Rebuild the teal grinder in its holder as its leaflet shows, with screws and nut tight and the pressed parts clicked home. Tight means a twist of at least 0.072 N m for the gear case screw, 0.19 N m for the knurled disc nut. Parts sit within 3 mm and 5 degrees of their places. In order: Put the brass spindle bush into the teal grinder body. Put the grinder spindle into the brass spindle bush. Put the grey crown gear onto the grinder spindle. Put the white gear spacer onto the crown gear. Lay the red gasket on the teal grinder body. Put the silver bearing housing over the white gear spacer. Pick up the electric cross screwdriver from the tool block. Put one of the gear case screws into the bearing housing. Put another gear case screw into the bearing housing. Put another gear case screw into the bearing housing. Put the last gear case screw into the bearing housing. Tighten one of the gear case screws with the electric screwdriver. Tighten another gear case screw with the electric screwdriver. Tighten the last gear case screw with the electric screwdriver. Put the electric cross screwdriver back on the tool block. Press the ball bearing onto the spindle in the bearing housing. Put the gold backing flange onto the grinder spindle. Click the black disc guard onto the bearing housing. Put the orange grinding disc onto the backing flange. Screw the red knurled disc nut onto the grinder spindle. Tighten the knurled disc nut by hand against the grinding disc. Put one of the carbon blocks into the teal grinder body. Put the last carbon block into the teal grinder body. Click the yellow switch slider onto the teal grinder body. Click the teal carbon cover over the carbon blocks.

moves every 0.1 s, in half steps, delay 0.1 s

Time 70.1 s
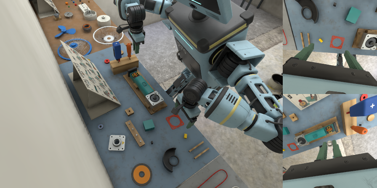C554 R496655437500600501460499592018e472613511 L552676346500600501460499592100e617625304

R549528420
R551530421e507504410
R550532423
R551532421
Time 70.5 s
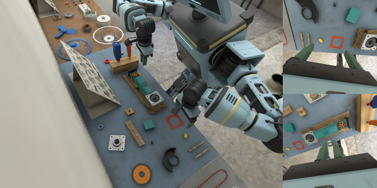C554 R507661419500600500460500592018e473613490 L552677346500600501460499592100e617625304

R551532421
R550532423
R546532427e531510424
R538534436
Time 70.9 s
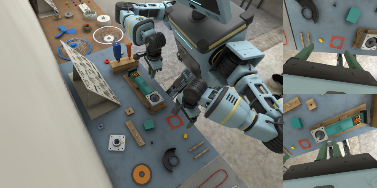C554 R518668402500600501460499592018e478616471 L552677346500600501460499592100e617625304

R531538449
R521542466
R512538479
R506536490
